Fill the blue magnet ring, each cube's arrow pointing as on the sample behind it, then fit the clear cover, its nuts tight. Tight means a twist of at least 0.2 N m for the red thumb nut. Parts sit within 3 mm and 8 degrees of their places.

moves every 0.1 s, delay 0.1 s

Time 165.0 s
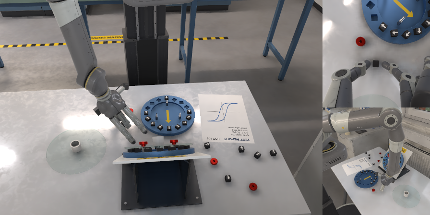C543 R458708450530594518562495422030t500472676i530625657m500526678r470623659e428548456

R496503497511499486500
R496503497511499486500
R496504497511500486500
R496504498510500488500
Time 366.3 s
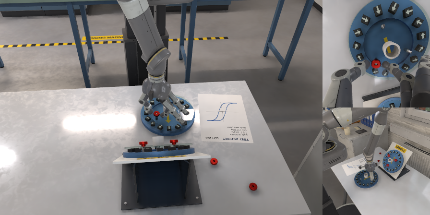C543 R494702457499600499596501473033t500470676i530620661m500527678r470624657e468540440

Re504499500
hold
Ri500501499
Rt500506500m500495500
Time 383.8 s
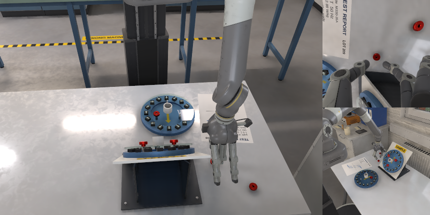C543 R549700402498600501513502401035t500470676i530623659m500528678r470625657e546550458

R500519500500499500500
R501516500
R501512501
R500509501
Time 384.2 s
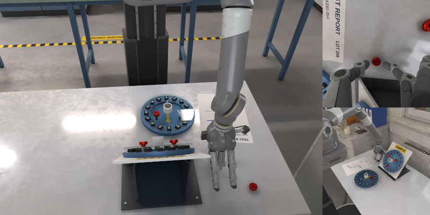C543 R549708402498600502514502401035t500470676i530623659m500528678r470625657e546558456

R499505501
R500502500
R500500500
hold
Rt500502500i500502498m500498500
Rt500505500m500495500
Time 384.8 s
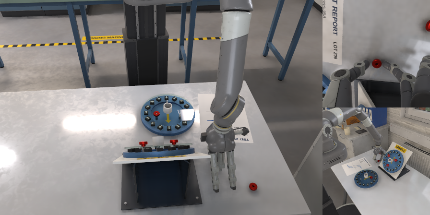C543 R549710402498600501514501401035t500470676i530623659m500528678r470625657e545560456

Rm500495500
Rt500505500m500495500
Rt500505500m500495500
Rt500505500m500495500
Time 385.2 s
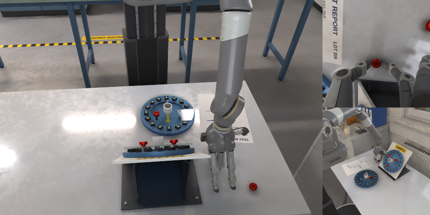C543 R549710402498600501514501401025t500474676i530622660m500523678r470625657e545560456

Rt500501500m500498499
Rt500503499i500501499m500494498r500497503
Rt500506498i500497503m500489496r500493506
Ri500493506r500493506
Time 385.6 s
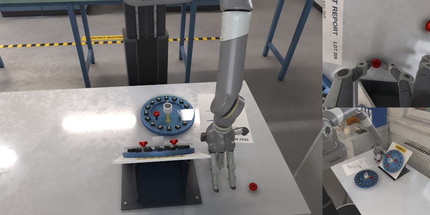C543 R549710402498600501514501401023t500476676i530621660m500522678r470624658e545560456

Rt500507497i500491507m500489496r500492506
Ri500491506r500492506
Rt500507498i500493505r500492506
Ri500494504r500492505
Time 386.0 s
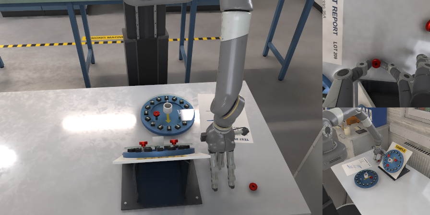C543 R549710402498600501514501401021t500476675i530611668m500521678r470614666e545560456

R500493500i500493505r500492505
R500483499i500495503r500492505
R501473498500496500500i500498501r500492505
R501467500500490500500i500502499r500492504
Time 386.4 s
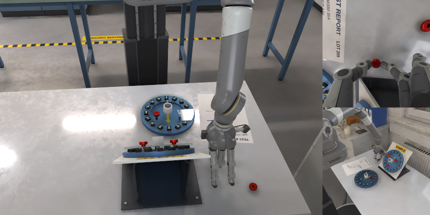C543 R549705402498600501515501401021t500476676i530604673m500521678r470604672e546556456

R499465502500485500500
R496466504500483500500
R494474510501483500500r500496502
R491484517501483501500
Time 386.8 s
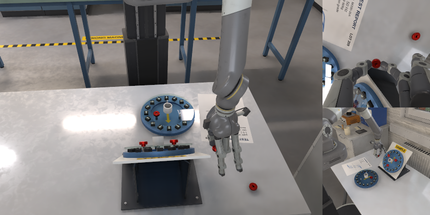C543 R548690403499600500537500407021t500476676i530605672m500521678r470597675e543542457

R489492522501483501500
R489495524501484500500
R488498523501484500500
R488500522500483500500
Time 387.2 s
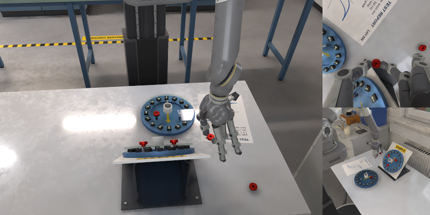C543 R543686413498600500559501420021t500476676i530606672m500521678r470594677e538532458

R488502521501483500500
R488502521501483500500
R488502521501484500500
R489500520500484500500
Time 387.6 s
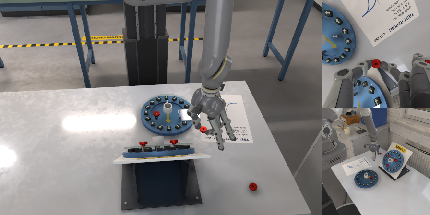C543 R537687423498600500578501438021t500476676i530606672m500521678r470594677e533527456

R489500520500484501500
R489501520501484501500
R490501519501483500500
R490500519501483500500
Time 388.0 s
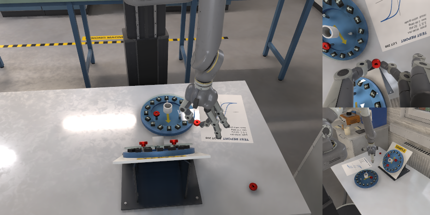C543 R533688431498600500592502460021t500476676i530606672m500521678r470594677e528525455

R488500520500483500500
R488501521500483500500
R488501521501484500500
R488500520501484500500
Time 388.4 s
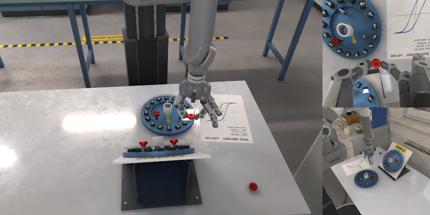C543 R527688440498600499599502485021t500476676i530606672m500521678r470594677e524523454

R488499519500484500500
R489499519500483500500
R489500520500483500500
R488501520501484500500
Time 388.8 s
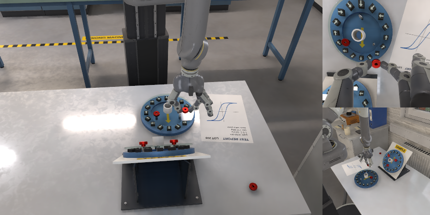C543 R522688449498600499599502511021t500476676i530606672m500521678r470594677e522521453

R488501522501484500500
R488501523500483500500
R488501524500483500500e500502500
R488501525500483500500e500503500
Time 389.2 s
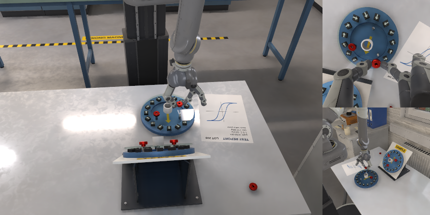C543 R517688458499600499593501536021t500476676i530606672m500521678r470594677e522522453

R486500525500483500500e504504500
R485500526501483500500e507505500
R485502527501484500500e510508500
R485504526500486500500e512512500
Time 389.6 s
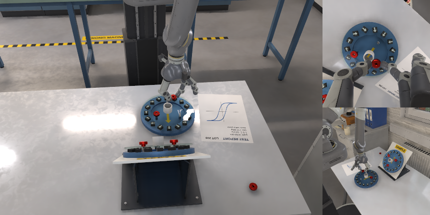C543 R510688469499600500580501559021t500476676i530606672m500521678r470594677e523523453

R488506523500488500500e513516499
R490510518500489500500e513520497
R494514512500492500500e511522496
R498516505e508521496
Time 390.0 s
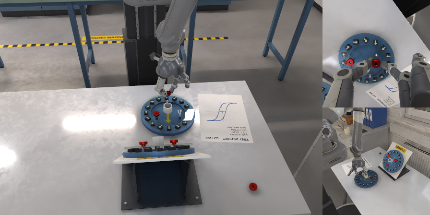C543 R505692479500600500568501573021t500476676i530606672m500521678r470594677e528530452

R499514501500499500500e505517496
R499511500e503513497
R500507500
hold
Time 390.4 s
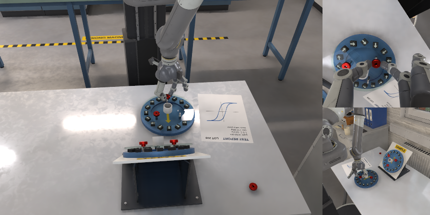C543 R505698479500600499567501575021t500476676i530606672m500521678r470594677e531538451

hold
hold
R500501499
R500502499499500499500
R500502500
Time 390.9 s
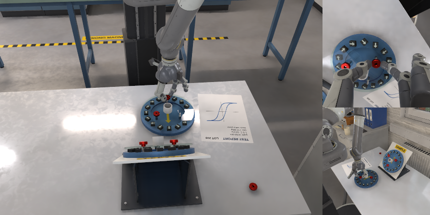C543 R505698479500600499567501574021t500476676i530606672m500521678r470594677e531539450

R499502500500500500500
R499502500
R499503500
R500503500
